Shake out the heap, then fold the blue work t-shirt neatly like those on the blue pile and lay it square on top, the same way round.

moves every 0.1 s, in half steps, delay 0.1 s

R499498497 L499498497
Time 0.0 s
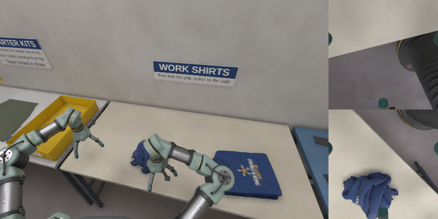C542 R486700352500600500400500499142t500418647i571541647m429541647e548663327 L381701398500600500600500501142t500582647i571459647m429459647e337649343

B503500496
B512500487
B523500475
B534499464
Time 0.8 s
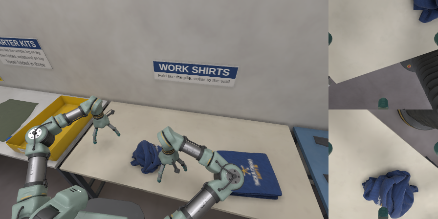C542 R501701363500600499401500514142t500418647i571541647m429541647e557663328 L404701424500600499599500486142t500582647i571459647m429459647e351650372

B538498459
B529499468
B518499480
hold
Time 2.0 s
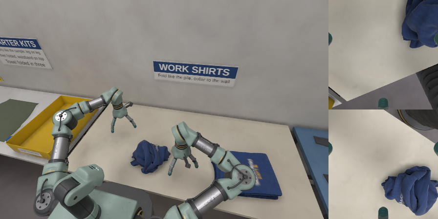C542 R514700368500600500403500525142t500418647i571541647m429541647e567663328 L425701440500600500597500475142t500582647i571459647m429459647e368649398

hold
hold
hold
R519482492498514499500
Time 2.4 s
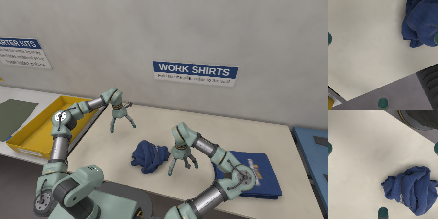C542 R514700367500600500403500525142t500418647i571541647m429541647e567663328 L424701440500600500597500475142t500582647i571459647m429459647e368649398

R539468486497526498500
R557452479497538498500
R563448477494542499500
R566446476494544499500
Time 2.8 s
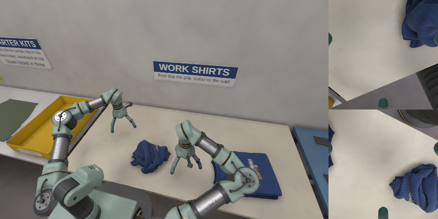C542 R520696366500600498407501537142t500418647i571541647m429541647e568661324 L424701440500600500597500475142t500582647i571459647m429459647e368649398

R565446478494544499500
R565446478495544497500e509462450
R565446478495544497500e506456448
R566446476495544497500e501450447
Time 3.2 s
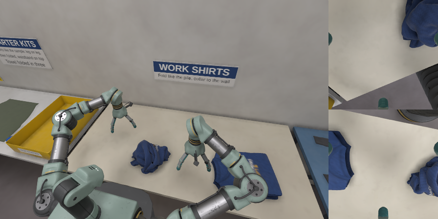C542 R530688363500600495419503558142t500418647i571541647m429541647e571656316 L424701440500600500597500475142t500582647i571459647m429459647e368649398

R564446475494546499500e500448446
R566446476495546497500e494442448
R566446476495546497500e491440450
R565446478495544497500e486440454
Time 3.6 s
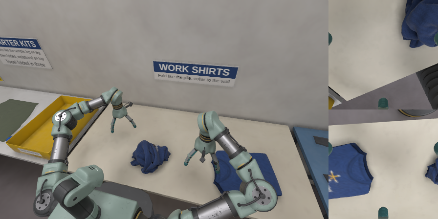C542 R541680359499600492435506576142t500418647i571541647m429541647e571648307 L424701440500600500597500475142t500582647i571459647m429459647e368649398

R565446478494544499500e484446460
R565446478495544497500
R566446476495544497500
R566446476493544496500
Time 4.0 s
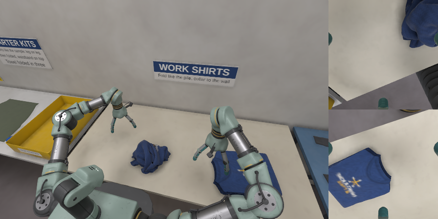C542 R551672356498599489455509589142t500418647i571541647m429541647e569640299 L424701440500600500597500475142t500582647i571459647m429459647e368650398

R561448476495542497500
R544460482495532497500
hold
hold
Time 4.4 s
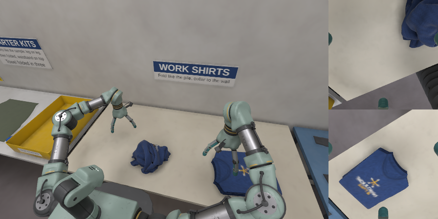C542 R560665353496599487474512596142t500418647i571541647m429541647e567634295 L425701440500600500597500475142t500582647i571459647m429459647e368649398

R501496498
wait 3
R497496498
R495494497
R493492496
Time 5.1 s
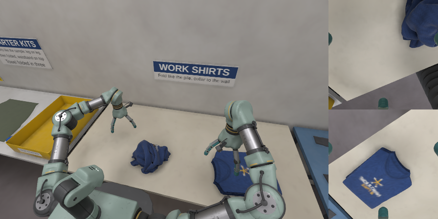C542 R561665353497599486476512596142t500418647i571541647m429541647e566632295 L425701440500600500597500475142t500582647i571459647m429459647e368649398

hold
hold
hold
R465510530502488501500t500502500i499499500m501499500
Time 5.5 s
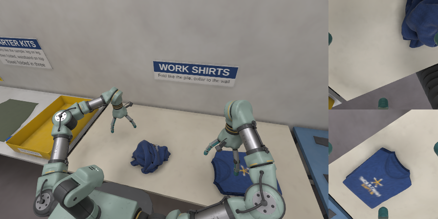C542 R561664352497599486476512596142t500418647i571541647m429541647e566632295 L424701440500600500597500475142t500582647i571459647m429459647e368649398

R434524563504476500500t500510500i492495500m508495500e495510567
R407538589506464501500t500512500i490494500m510494500
R396546599506460501500t500511500i491495500m510495500
R396554599508460502500t500507499i491495499m509495499
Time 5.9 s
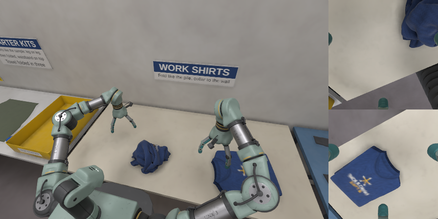C542 R552668361498599488465511593127t500429647i562536647m438536647e565633302 L425701440500600500597500475142t500582647i571459647m429459647e368649398

R399558593508460502500t500506500i491495500m509495500
R402564588508460502500t500505500i491495500m509494500
R404566585508460502500t500506500i490494500m510494500
R407570584508460502500t500507500i490494500m510494500
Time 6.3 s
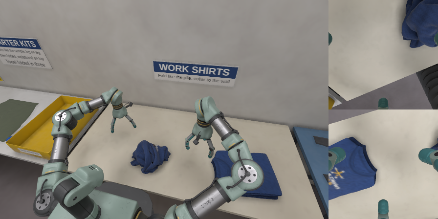C542 R537677376500600491445508583106t500436647i552530647m448530647e563637317 L424701440500600500597500475142t500582647i571459647m429459647e368649398

R409574581508460502500t500508500i491495500m508496500
R413578578508460502500t500508500i496498500m504498500
R416580573508460502500t500508500i497499500m503499500
R420582571508460502500t500497500
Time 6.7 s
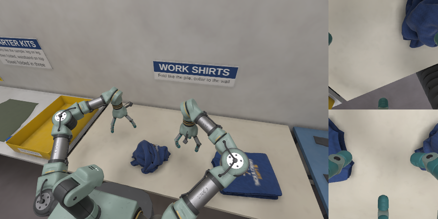C542 R523689389501600494429505570087t500446647i543525647m457525647e558643331 L424701440500600500597500475142t500582647i571459647m429459647e368649398

R422584567508458502500t500504500i488493498m512493498
R424588564508458502500t500503500i500499500m500499500
R426590561508460502500
R430594558505464503500t500503500
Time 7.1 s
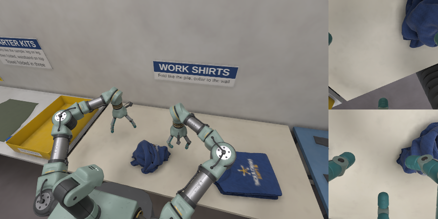C542 R512703400501600498415502553076t500449647i538522646m462522646e553651343 L424701440500600500597500475142t500582647i571459647m429459647e368649398

R432598555503468502500
R436606552502472501500i501501500m499501500
R439612547502474501500
R443620545502474501500
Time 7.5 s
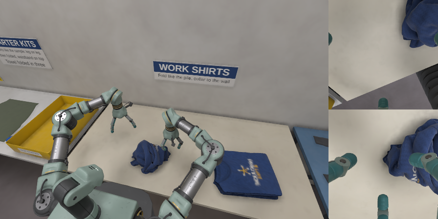C542 R501718410500600499407501537081t500451647i542524647m458524647e546660353 L424701440500600500597500475142t500582647i571459647m429459647e368649398

R448618539502474501500
R463588527
R478550513
R491518504503496499500
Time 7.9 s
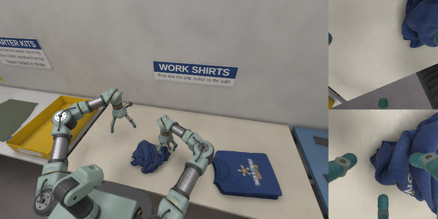C542 R494735416500600499403500526081t500451647i542524647m458524647e539671361 L424701440500600500597500475142t500582647i571459647m429459647e367649398

hold
hold
hold
hold
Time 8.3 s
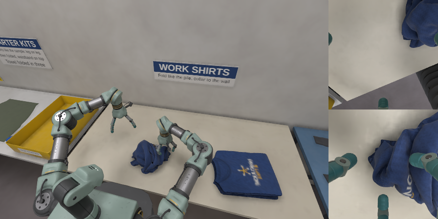C542 R493737416500600500403500524081t500451647i542524647m458524647e538672361 L424701440500600500597500475142t500582647i571459647m429459647e367649398

hold
R502498497
R504498498
hold
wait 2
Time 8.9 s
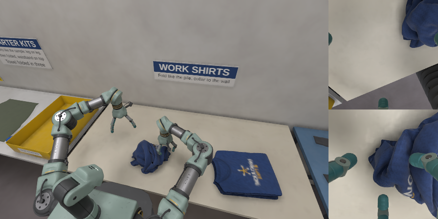C542 R494737416500600500403500524081t500451647i542524647m458524647e538672361 L424701440500600500597500475142t500582647i571459647m429459647e367649398

hold
R500524496
R499552495
R499572495
R499576495
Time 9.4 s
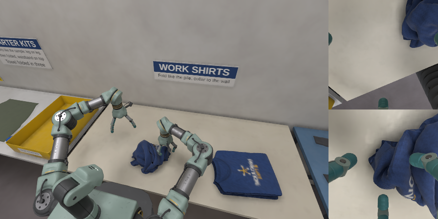C542 R494740416500600500403500525081t500451647i542524647m458524647e538674361 L424701440500600500597500475142t500582647i571459647m429459647e367649398

R499568497
R500560496
R499552497
R500546496
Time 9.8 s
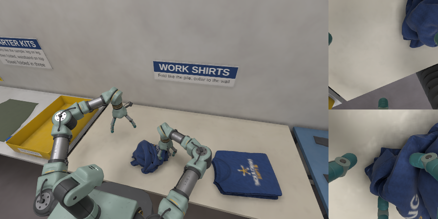C542 R494751416500600500403500525081t500451647i542524647m458524647e538681362 L424701440500600500597500475142t500582647i571459647m429459647e367649398

R499540497
R499534497
R499522497
hold
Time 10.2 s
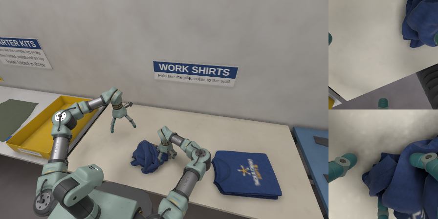C542 R494758416500600500403500524081t500451647i542524647m458524647e537686362 L424701440500600500597500475142t500582647i571459647m429459647e367649398

hold
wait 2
Rt500501500i499500500m501500500
Rt500505500i496498500m505498500
hold
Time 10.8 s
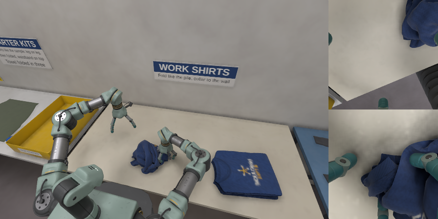C542 R493759416500600501403500524081t500451647i542524647m458524646e537687361 L424701440500600500597500475142t500582647i571459647m429459647e368649398

Rt500505500i496498500
Rt500505500i496498500m504498501
Rt500505500i496497500
Rt500505500i496497500m504498500
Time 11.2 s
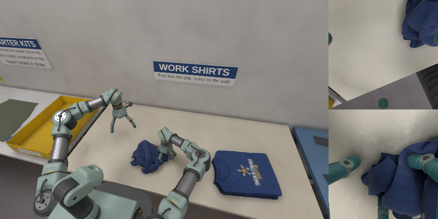C542 R493759416500600501403500524072t500457647i539522647m461523646e537687361 L424701440500600500597500475142t500582647i571459647m429459647e368649398

Rt500505500i495497500m505498500
Rt500506500i495498500m505498500
Rt500506500i495498500m504498500
Rt500506500i495498500m504498500
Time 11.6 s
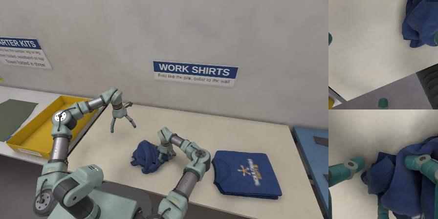C542 R493759416500600501403500524064t500464647i535520647m463521647e537687361 L424701440500600500597500475142t500582647i571459647m429459647e368649398

Rt500506500i495497500m504498500
Rt500506500i495497500
Rt500506500i495497500m504498500
Rt500506500i495497500m504498500
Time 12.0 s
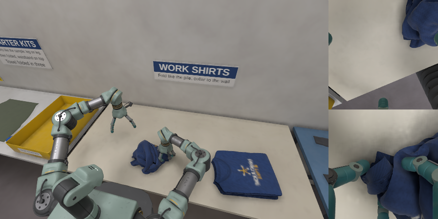C542 R493759416500600501403500524055t500471647i532518647m464521647e537687361 L424701440500600500597500475142t500582647i571459647m429459647e368649398

Rt500506500i494497499m504498500
Rt500506500i494497499m501500500
Rt500506500i494497499
Rt500506500
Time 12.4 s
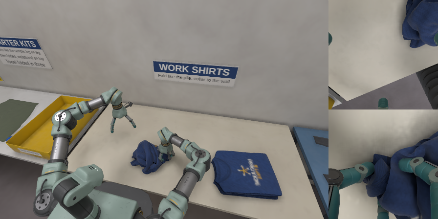C542 R493759416500600501403500524047t500478647i528516647m465520647e537687361 L424701440500600500597500475142t500582647i571459647m429459647e368649398

Rt500506500i495497500
Rt500506499i495497499m501500500
Rt500507499i495497499
Rt500507499i494497499m501500500
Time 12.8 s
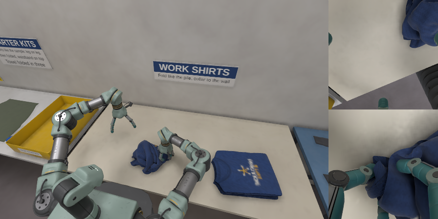C542 R493759416500600501403500524042t500484647i525514647m464521647e537687361 L424701440500600500597500475142t500582647i571459647m429459647e368649398

hold
Rt500506500m501500500
Rt500506499i495497499m501500500
Rt500506499i495497499m500500501
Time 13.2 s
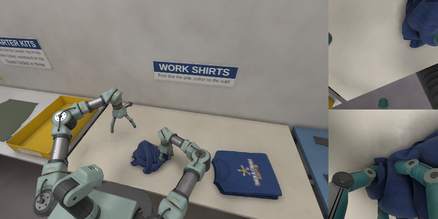C542 R493759416500600501403500524037t500489647i523513647m463521646e537687361 L424701440500600500597500475142t500582647i571459647m429459647e368649398

Rt500507499
Ri495497499
Rt500506500i495497500m501500500
Rt500505499i495497500
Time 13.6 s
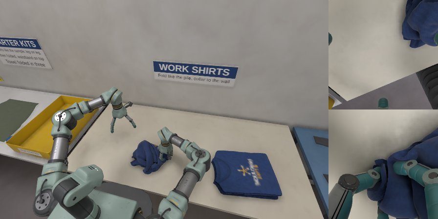C542 R493759416500600501403500524032t500495647i521512647m462521647e537687361 L424701440500600500597500475142t500582647i571459647m429459647e368649398

Ri494497500
Ri496497499
Rt500514492i483490491m516491496
Rt500524484i471483480m531483489
Rt500529477i464479471m539478481
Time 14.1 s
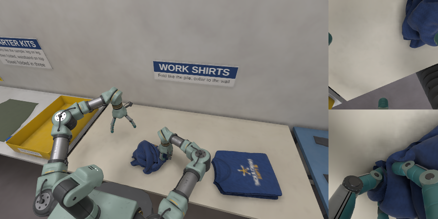C542 R493759416500600501403500524027t500499647i518511648m463521646e537687361 L424701440500600500597500475142t500582647i571459647m429459647e368649398

Rt500525480m531482484
Ri466478473m524487487
hold
hold
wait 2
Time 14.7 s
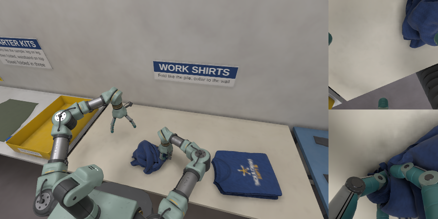C542 R493759416500600500403500524014t500504644i515511645m479511642e537687361 L424701440500600500597500475142t500582647i571459647m429459647e368649398

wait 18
R499470497 L478490494500486500500
R497438498 L457482490500470500500
R496410500 L436474487500458500500
R493396500 L429470485500454500500
R493392500 L430470484500452500500
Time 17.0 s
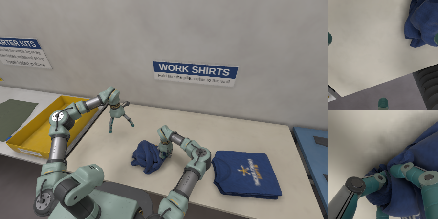C542 R493753416500600500403500525013t500504644i515511645m480510642e538683362 L420699439500600500599500486142t500582647i571459647m429459647e363649397

R493390500 L433470483500452500500
R495390501 L438470483500450500500
R495388501 L441470485500452500500
R493388500507500500500 L444470485499452495500
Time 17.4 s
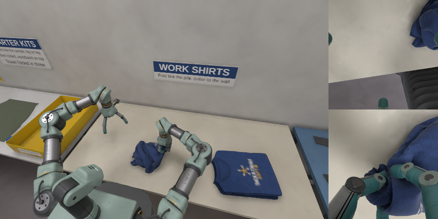C542 R492737416500600500403500525013t500504644i515511645m480510642e537673362 L409695437500600500599500512142t500582647i571459647m429459647e354647394

R491386499514500499500 L447468484498454492500
R489386498522500499500 L449468483496454488500
R488386500526500499500 L451466484497454486500
R488386500527500498500 L453466485495454485500
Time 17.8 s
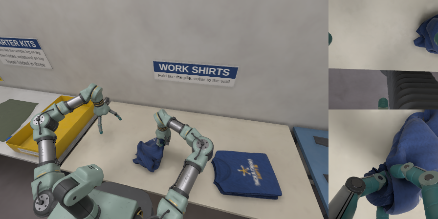C542 R491720417501600506403499524013t500504644i515511645m480510642e537662360 L400690435504600499593497536142t500582647i571459647m429459647e346647391

R487384502527500498500 L454464484496454484500
R486382501527500498500 L456464483496454484500
R483382501526500499500 L456464483496454484500
R483382501528500500500 L458464484495454485500
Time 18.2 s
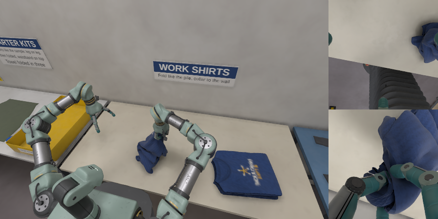C542 R489703418502598520403497524013t500504644i515511645m480510642e538653357 L393685433513599499581490558142t500582647i571459647m429459647e338648387

R483382501529500499500 L459466482495454485500
R485382502529500499500 L462466482495454485500
R485382502527500498500 L464466483498454485500
R486382503527500498500i466478473 L465466481498454485500
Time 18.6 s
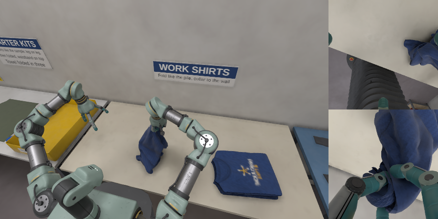C542 R486685419503594534403494523013t500504644i515511645m481509642e537643354 L387681431521598501563486576142t500582647i571459647m429459647e331649382

R486380503527500498500 L466466482498454485500
R487378502529500499500 L467468480496454484500
R489378503529500499500 L469470481495454485500
R492378502531500500500 L470472480491456483500
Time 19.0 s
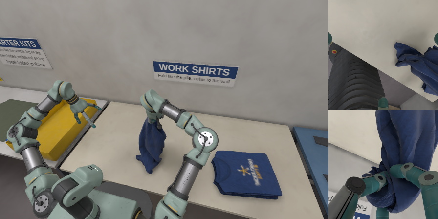C542 R484667420504588547403492522013t500504644i514511645m481509642e535634350 L382676429528596505541483590142t500582647i571459647m429459647e324651378

R492378502531500500500 L472472481490458482500
R495380501532500501500 L472474481486462480500
R493378503534500502500 L473474479483464478500
R493378503536498503500 L473476479479466476500
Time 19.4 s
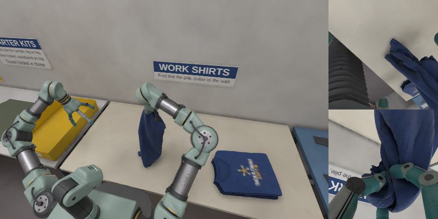C542 R482648422504580560403489521013t500505644i514511645m481509642e532626346 L377672427536593508518485597142t500582647i571459647m429459647e319653374

R495378501536498503500 L474476477479466476500
R495376501536498503500 L474476477479466476500
R496374502536498503500 L475476476479466476500
R496376502536498503500 L476476474479466476500
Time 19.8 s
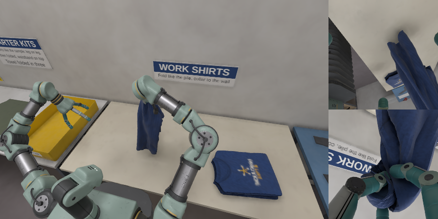C542 R481629423503567574403485517013t500505644i514511645m481509642e530621342 L373668424546589506498494600142t500582647i571459647m429459647e315655371

R496374502536498503500 L476478474479466476500
R496376502536500503500 L478480475479466476500
R496374502536500503500 L479480473479466476500
R497374505536500503500 L481480474481466474500
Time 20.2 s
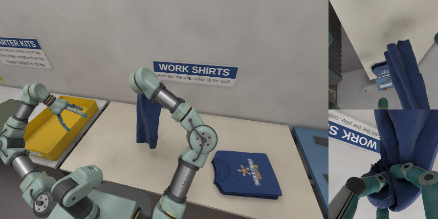C542 R480610424501553585403481513013t500505644i514511645m482509642e528616340 L369665420556583506480507598142t500582647i571459647m429459647e311659367

R498374503536498503500 L482480473481466474500
R498374503536498503500 L483482471479466476500
R498372503536498503500 L484482472479466476500
R500372504536498503500 L484484472479464476500
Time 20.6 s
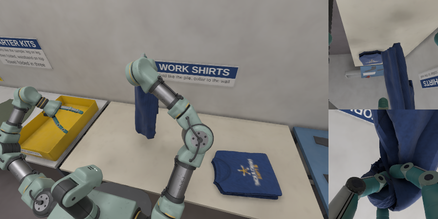C542 R479591426500537593403477509013t500505644i514511645m482509642e523612338 L366662417565575509464521591142t500582647i571459647m429459647e307663362

R500378504536498503500 L487484471479466476500
R502410501527500502500 L490488478485476482500
R503446499
R504476498
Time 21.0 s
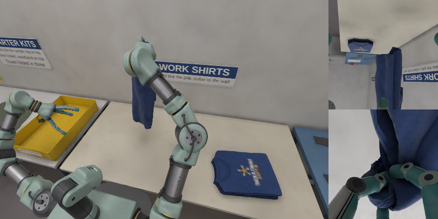C542 R478572427499520598403475504013t500505644i514511645m482509642e518609337 L364660413572568513452535580142t500582647i571459647m429459647e302666356

hold
hold
L502496497
hold
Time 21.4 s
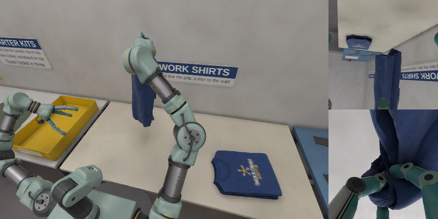C542 R479569428499517598403475503013t500505644i514511645m482509642e517609337 L364660413573567514451537579142t500582647i571459647m429459647e302667355

hold
L503494495
R504498493 L504494493
R504498493 L504494493
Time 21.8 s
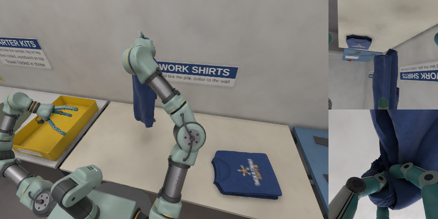C542 R478569427499517598403475503013t500505644i514511645m482509642e517609337 L364660413573567514451537579142t500582647i571459647m429459647e302667355

hold
hold
hold
hold
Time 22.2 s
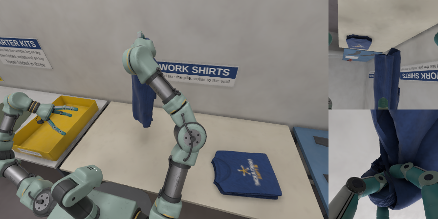C542 R479569427499517598403475503013t500505644i514511645m482510642e518609337 L364659412573567514451537579142t500582647i571459647m429459647e302667355

hold
hold
hold
hold
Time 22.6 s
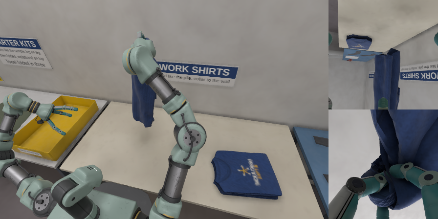C542 R479569427499517598403475503013t500505644i514511645m482510642e518609337 L364660412573567514451537579142t500582647i571459647m429459647e302667355

hold
hold
hold
hold
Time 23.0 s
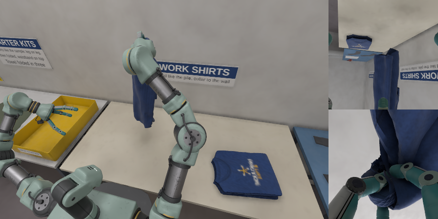C542 R479569427499517598403475503013t500505644i514511645m482510642e518609337 L364660412573567514451537579142t500582647i571459647m429459647e302667355

hold
hold
hold
hold
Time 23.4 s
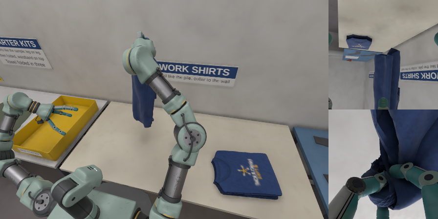C542 R479569427499517598403475503013t500505644i514511645m482510642e518609337 L364660412573567514451537579142t500582647i571459647m429459647e302667355

hold
hold
hold
hold
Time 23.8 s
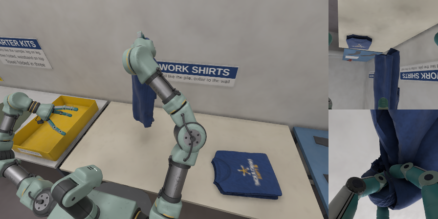C542 R479569427499517598403475503013t500505644i514511645m482510642e518609337 L364660412573567514451537579142t500582647i571459647m429459647e302667355

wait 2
R499542483
R496586472e568532496
R495628462 L502496497
R495644457
